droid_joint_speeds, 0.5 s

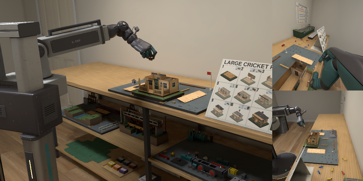R joints 31 96 17 -38 -70 95, 517 -403 251, 38 -20 -90, -39 -92 4, 16, tips 17 22 105, 17 73 105, 7 33 76, -8 29 69, -17 31 61. Torso joints 715. Base. Camera -1060 -1054 550, 87 41 -27, 42 -91 -5

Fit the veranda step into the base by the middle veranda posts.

[-0.10, -0.48, -0.028, -0.25, 0.41, 0.55, 0.99, 0.000, 0.000, 0.000, 0.000, 0.000, 0.000, 0.000, 0.000, 0.000, 0.000, 0.000, 0.000, 0.000, 0.000, 0.000, 0.000, 0.000, 0.000, 0.000]
